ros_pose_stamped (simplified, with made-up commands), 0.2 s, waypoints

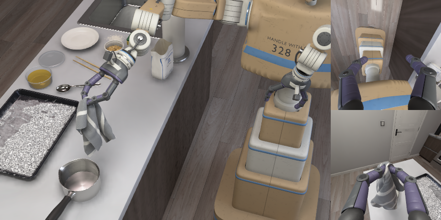R 664 -556 1304, 87 -37 -34, -39 -92 0, 0, tips 0 -5 146, 0 11 147. L 300 -20 1115, -10 -24 -97, 18 -96 22, 92, tips 0 56 146, 0 -52 147. Camera 1513 -12 2239, -66 -24 -71, -32 95 -2
right_pose: {position: {x: 0.6644, y: -0.5562, z: 1.3045}, orientation: {x: 0.803, y: -0.162, z: 0.562, w: 0.115}}
right_gripper: {position: 0.0000}
right_thumb: {thumb_x: 0.0000, thumb_y: -0.0047, thumb_z: 0.1462}
right_index: {index_x: 0.0000, index_y: 0.0109, index_z: 0.1466}
left_pose: {position: {x: 0.3002, y: -0.0202, z: 1.1155}, orientation: {x: 0.988, y: 0.082, z: -0.060, w: 0.118}}
left_gripper: {position: 0.0917}
left_thumb: {thumb_x: 0.0000, thumb_y: 0.0565, thumb_z: 0.1465}
left_index: {index_x: 0.0000, index_y: -0.0518, index_z: 0.1469}

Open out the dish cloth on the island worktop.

right_pose: {position: {x: 0.6525, y: -0.5169, z: 1.3144}, orientation: {x: 0.808, y: -0.137, z: 0.565, w: 0.098}}
right_gripper: {position: 0.0004}
right_thumb: {thumb_x: 0.0000, thumb_y: 0.0262, thumb_z: 0.1238}
right_index: {index_x: 0.0000, index_y: -0.0346, index_z: 0.1130}
left_pose: {position: {x: 0.3093, y: -0.0233, z: 1.1110}, orientation: {x: 0.970, y: 0.128, z: -0.096, w: 0.182}}
left_gripper: {position: 0.0760}
left_thumb: {thumb_x: 0.0000, thumb_y: 0.0499, thumb_z: 0.1465}
left_index: {index_x: 0.0000, index_y: -0.0408, index_z: 0.1469}
